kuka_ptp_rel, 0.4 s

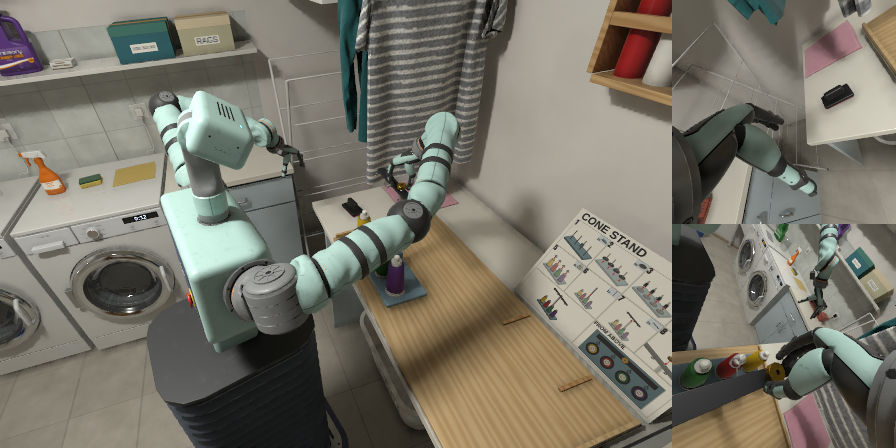R joints 97 22 -50 44 152 -118 -27, 533 17 320, -1 1 -100, -41 91 2, 33, tips 12 16 105, 20 62 106, 5 62 105. L joints 28 127 -37 129 88 -47 79, 382 444 227, 0 0 -100, -94 -34 1, 81, tips 13 10 103, 18 -89 104, 3 -90 105. Torso joints 298. Base. Camera -52 -672 861, 38 70 -60, 86 -51 -6

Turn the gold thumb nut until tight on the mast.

R: PTP_REL {A1 0.19, A2 -0.42, A3 0.12, A4 -0.56, A5 -0.07, A6 -0.52, A7 -0.75}
L: PTP_REL {A1 -0.04, A2 -0.10, A3 -0.02, A4 -0.13, A5 0.02, A6 0.01, A7 -0.12}
